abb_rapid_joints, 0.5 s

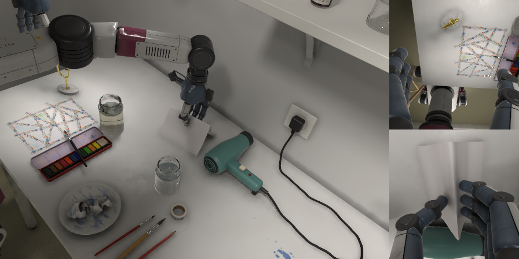R joints 122 1 -78 41 -103 85 126, 766 -468 814, 0 0 -100, 98 21 0, 17, tips 0 -18 145, 23 16 147, 0 16 147, -23 16 147. L joints 147 7 84 94 120 86 -6, 528 -57 972, 0 0 -100, 0 -100 0, 126, tips 0 76 145, 23 -74 147, 0 -74 147, -23 -74 147. Torso joints 68. Camera 174 -947 1481, 58 45 -68, 69 -71 13
T_ROB_R: MoveAbsJ [122.5,1.4,-77.6,41.4,-102.6,85.5,126.0], vmax, fine, tool0;
T_ROB_R: g_MoveTo 17.0;
T_ROB_R: Set_thumb [0.0,-18.5,145.2];
T_ROB_R: Set_index [23.0,16.3,146.8];
T_ROB_R: Set_middle [0.0,16.2,146.7];
T_ROB_R: Set_ring [-23.0,16.2,147.0];
T_ROB_L: MoveAbsJ [147.4,7.4,83.7,93.9,119.5,86.2,-6.1], vmax, fine, tool0;
T_ROB_L: g_MoveTo 126.1;
T_ROB_L: Set_thumb [0.0,75.7,144.9];
T_ROB_L: Set_index [23.0,-74.1,146.5];
T_ROB_L: Set_middle [0.0,-74.1,146.5];
T_ROB_L: Set_ring [-23.0,-74.1,146.5];
Set_torso [67.5];

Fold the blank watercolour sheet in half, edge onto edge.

T_ROB_R: g_MoveTo 0.0;
T_ROB_R: Set_thumb [0.0,3.4,136.4];
T_ROB_R: Set_index [23.0,2.2,142.7];
T_ROB_R: Set_middle [0.0,3.0,142.9];
T_ROB_R: Set_ring [-23.0,1.6,142.9];
